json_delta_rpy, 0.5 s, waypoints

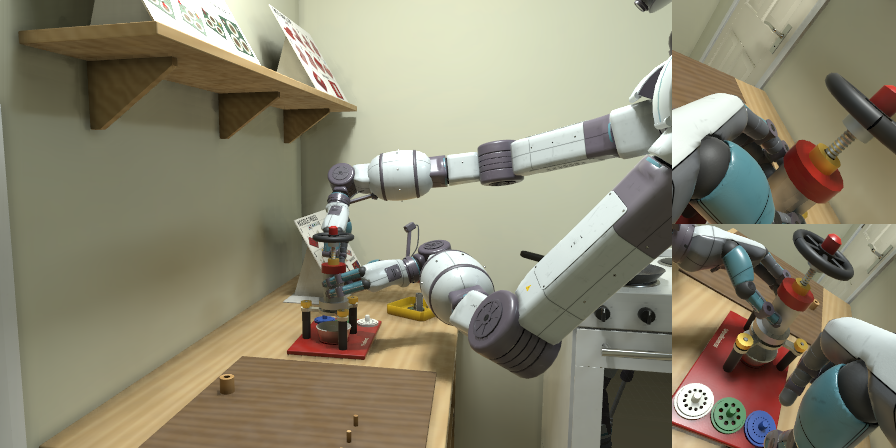R 836 -313 168, 0 0 -100, -5 100 0, 15, tips 22 33 153, 23 83 155, 9 54 93. L 768 -132 151, 94 -6 -34, -6 -100 0, 42, tips 22 -26 153, 34 -89 154, 9 -90 154. Base. Camera 281 1089 457, 37 -92 -12, -93 -37 -1

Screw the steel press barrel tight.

{"right": {"position": {"x": 0.0, "y": 0.7, "z": 0.2}, "thumb": {"thumb_x": -0.1, "thumb_y": 0.0, "thumb_z": -0.1}, "index": {"index_x": -0.1, "index_y": 0.2, "index_z": 0.0}, "middle": {"middle_x": 0.0, "middle_y": 0.0, "middle_z": 0.1}}, "left": {"position": {"x": -0.3, "y": 2.5, "z": 0.1}, "rotation": {"roll": 0.1, "pitch": 0.0, "yaw": -17.6}, "grip": 0.23, "thumb": {"thumb_x": 2.0, "thumb_y": -29.8, "thumb_z": -8.0}, "index": {"index_x": -2.1, "index_y": 16.0, "index_z": -3.9}, "middle": {"middle_x": -0.6, "middle_y": 14.9, "middle_z": -4.7}}, "base": {"forward": 0.0, "left": 0.2, "turn_left": 0.0}}
